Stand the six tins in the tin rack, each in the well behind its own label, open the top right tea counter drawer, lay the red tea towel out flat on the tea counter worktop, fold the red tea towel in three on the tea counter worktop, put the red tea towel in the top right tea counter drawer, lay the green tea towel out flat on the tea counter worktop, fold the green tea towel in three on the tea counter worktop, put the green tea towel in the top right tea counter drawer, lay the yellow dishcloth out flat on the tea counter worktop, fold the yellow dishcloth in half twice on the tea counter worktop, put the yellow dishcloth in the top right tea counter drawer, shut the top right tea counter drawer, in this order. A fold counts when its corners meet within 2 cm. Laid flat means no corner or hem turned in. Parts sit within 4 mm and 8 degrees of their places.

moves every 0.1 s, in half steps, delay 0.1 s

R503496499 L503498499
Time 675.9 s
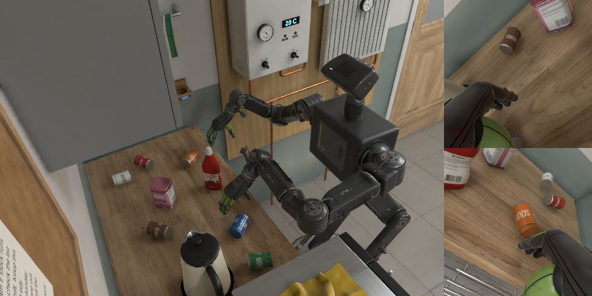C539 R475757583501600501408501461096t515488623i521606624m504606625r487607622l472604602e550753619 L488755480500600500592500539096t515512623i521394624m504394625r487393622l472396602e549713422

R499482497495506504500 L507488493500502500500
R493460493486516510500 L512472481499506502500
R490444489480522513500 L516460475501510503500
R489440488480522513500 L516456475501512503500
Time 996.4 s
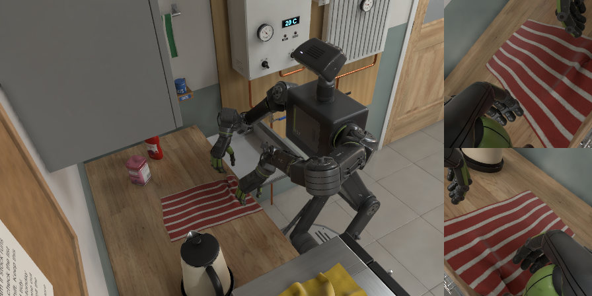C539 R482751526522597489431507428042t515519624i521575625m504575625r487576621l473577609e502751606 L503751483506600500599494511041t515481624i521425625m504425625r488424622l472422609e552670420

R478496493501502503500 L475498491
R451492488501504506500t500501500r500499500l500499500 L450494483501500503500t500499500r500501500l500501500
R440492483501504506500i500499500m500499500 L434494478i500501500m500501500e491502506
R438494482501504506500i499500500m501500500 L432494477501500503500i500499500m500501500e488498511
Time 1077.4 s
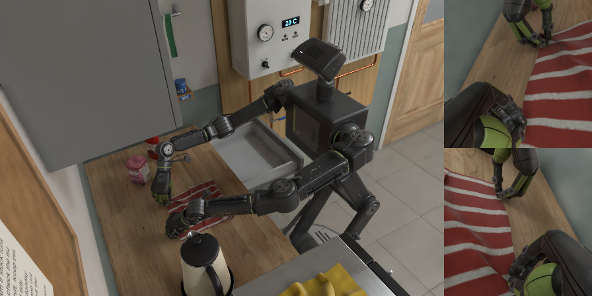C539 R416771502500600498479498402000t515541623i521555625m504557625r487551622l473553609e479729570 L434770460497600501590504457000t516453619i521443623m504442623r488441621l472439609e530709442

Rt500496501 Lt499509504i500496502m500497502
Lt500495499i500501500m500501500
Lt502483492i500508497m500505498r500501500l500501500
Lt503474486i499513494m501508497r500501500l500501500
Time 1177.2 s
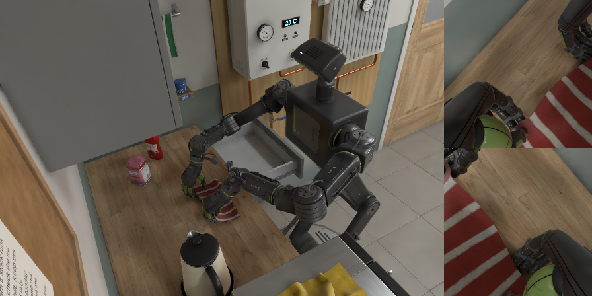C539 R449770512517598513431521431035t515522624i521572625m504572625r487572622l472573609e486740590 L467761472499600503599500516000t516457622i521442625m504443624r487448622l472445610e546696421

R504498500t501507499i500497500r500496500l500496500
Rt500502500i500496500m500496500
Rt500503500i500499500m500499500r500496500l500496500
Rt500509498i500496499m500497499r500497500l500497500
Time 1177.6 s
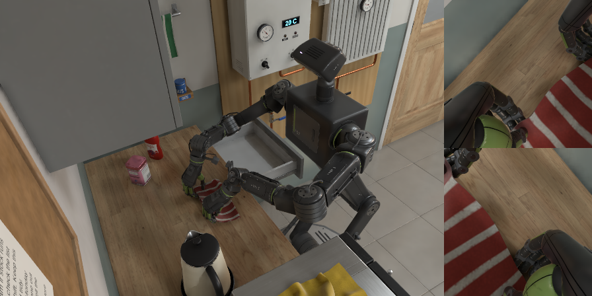C539 R449770512517598513431521431028t515527624i521569625m504569625r487568622l472569609e486740590 L467761472499600503599500516000t516457622i521442625m504443624r487448622l472445610e546696421

R502498501t500502500i500498500m500499500r500496500l500496500
Rt500506498i500495499m500497499
R503498502t500498502i500498501m500496501r500499500l500499500
Rt500502500i500499500m500499500r500499500l500499500
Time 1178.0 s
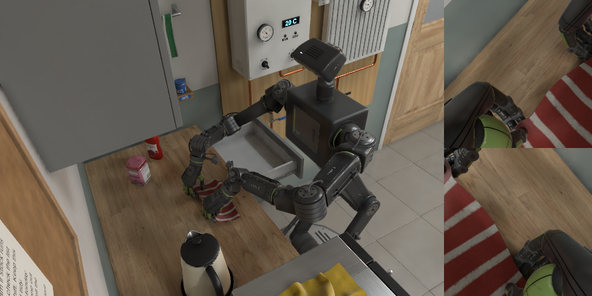C539 R449770513517598513431521431018t515532623i521565625m504566625r487564622l472566609e486740590 L467761472499600503599500516000t516457622i521442625m504443624r487448622l472445610e546696421

Rt500497502i500499501m500498501r500501500l500501500
Rt500504499i500497500m500498500r500496500l500496500
Rt501511497i500494498m500496499
Rt501517494i500491497m500495498r500495500l500495500
Rt501515495i500492498m500495499
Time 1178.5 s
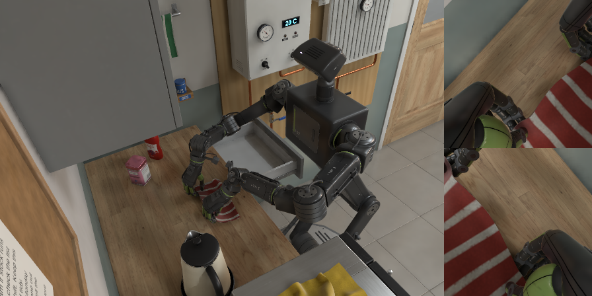C539 R449770513517598513431521431008t516539622i521560624m504562625r487561622l472562609e486740590 L467761472499600503599500516000t516457622i521442625m504443624r487448622l472445610e546696421

R503496502
Ri499495498r500499500l500499500
R503498502t501508497i499493498m501497499r500498500l500498500
Rr500498500
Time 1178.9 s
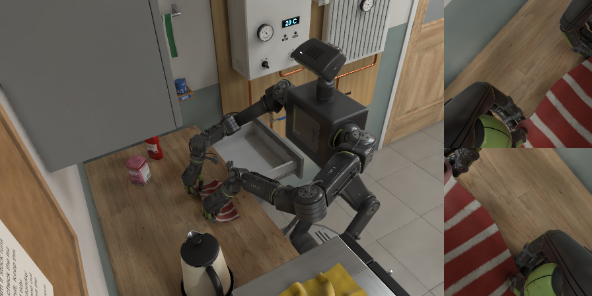C539 R449770513517598513431521431000t516544621i521558624m504560624r487558622l472560609e486740590 L467761472499600503599500516000t516457622i521442625m504443624r487448622l472445610e546696421

R504498500t501508497m500497499r500498500l500498500
Rt501509497i500492498m500497499
Rr500499500l500499500
Rt501510496m500496499r500499500l500499500
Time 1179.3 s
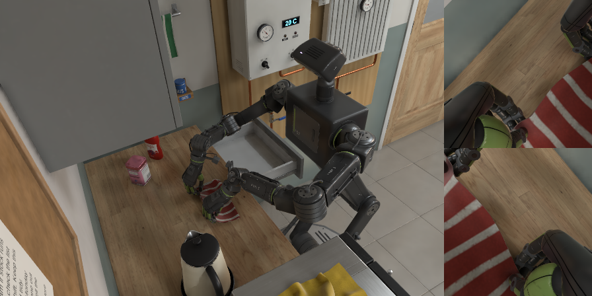C539 R449770513517598513431521431000t516544621i521558625m504558624r487555622l472557609e486740591 L467761472499600503599500516000t516457622i521442625m504443624r487448622l472445610e546696421

Ri500491497r500498500l500498500
Rt501511496
hold
Rm500496499
Ri499490496m500495498r500499500l500499500
Rt501512495
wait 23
R507474504495502504500 L508484503499500506500
R511452509490504508500 L511472505496500514500
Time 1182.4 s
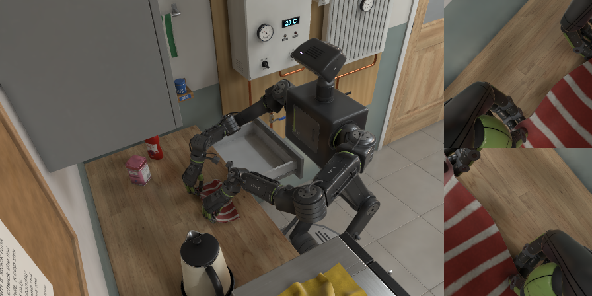C539 R449770513517598512431521431000t516544622i521558625m504557625r487553622l473555609e486740591 L467761472499600503599500516000t516457622i521442625m504443624r487448622l472445610e546695420

R513444510487504509500 L511468505495500516500
R511446509487506509500 L510470504495500516500e510488492
R507448507488506511500 L508468503495500516500
R506450506490506513500 L506468501496502514500
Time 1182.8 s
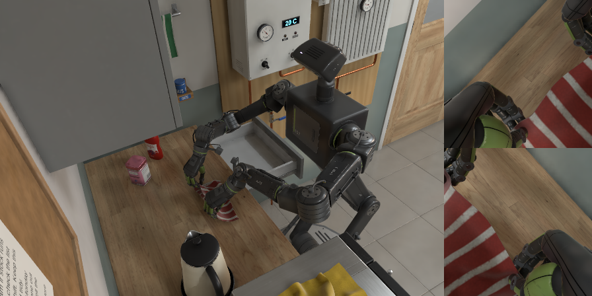C539 R451759515510599503427509432000t516544622i521558625m504557625r487553622l473555609e486739596 L469754473487599500598513515000t516457622i521442625m504443624r487448622l472445610e548693418

R506450506489506514500 L503466502498502515500
R507452504490506515500 L503466502498502515500
R506454506490506515500 L505466503495502516500m501505499
R506456506490506515500 L505468503495502516500
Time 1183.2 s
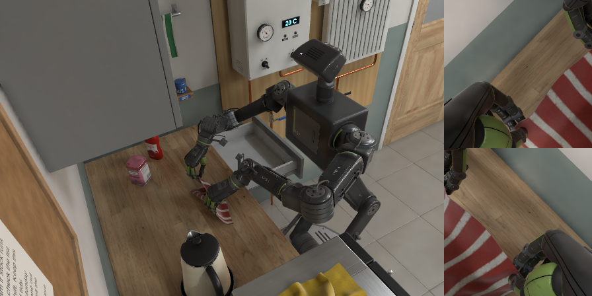C539 R451748515499600495424496435000t516544622i521558625m504557625r487553622l473555609e486738599 L469747473476597498596524514000t516457622i521442625m504443624r487448622l472445610e550692417

R506468506490506515500 L505474503496502514500i500510497
R504480505490506515500e510498518 L502476504498502515500t501486495m500505498l500501500
R501490506493510515500 L502482504497502517500
R501494506496514514500 L502488504495502516500i499510496r500501500
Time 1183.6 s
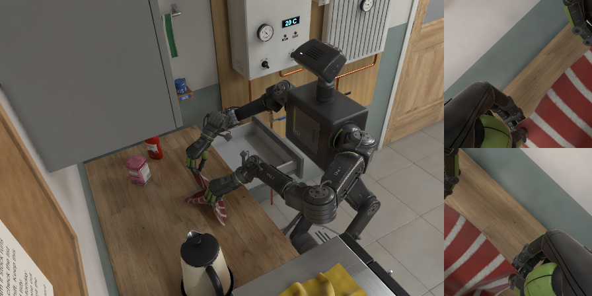C539 R451742516487598488422483440000t516544622i521558625m504557625r487553622l473555609e488738602 L469741474465594495593535512000t516457623i521443625m504444625r487448622l472446610e552692416

R500500507497514512500 L502496504495502516500t501485494i499511496m500506498l500501500
R497500508497514512500 L497498505497502517500
R496500510498516511500 L491500506498500515500r500501500
R495500508498516511500 L486500508496500514500l500501500
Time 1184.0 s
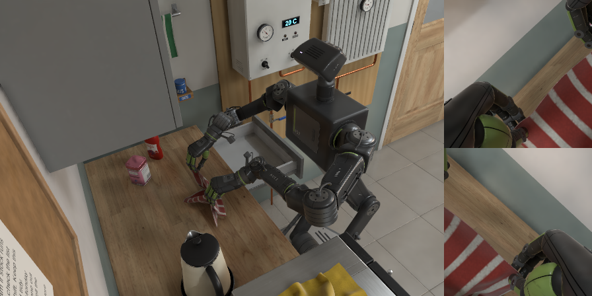C539 R450742518477596488418474449000t516545622i521558625m504557625r487553622l473555609e489740603 L468741475454589493588546509000t516457623i521443625m504444626r487448622l472447610e551696416

R492500509497516512500 L480502509495500516500e486516510
R491500511497514512500 L476502508495500516500e481512516
R490502513497514512500 L470502510495500516500
R489504514499516513500 L468504510495500516500
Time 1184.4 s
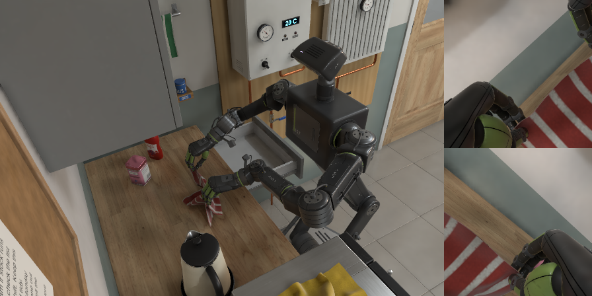C539 R448743520467594489415466459000t516545622i521558625m504557625r487553622l473555609e491742603 L462741476445583490583556508000t516457623i521443625m504444626r487449622l472448610e548700419

R487500513499516513500 L463500510497500517500
R487504513497516512500 L460504511497500517500
R484506514497516512500 L459508512495500516500
R484506514497514512500 L460508511495500516500
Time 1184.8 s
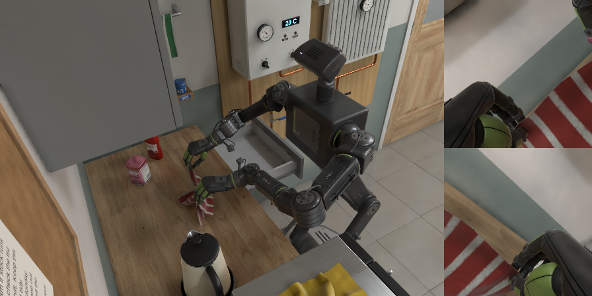C539 R444744523457590492415457470000t516545622i521558625m504557625r487553622l473555609e493744603 L453742479436576487576565506000t516457623i521443625m504444626r487449622l472448610e543705424

R492502509 L476504508
hold
R503496499
hold
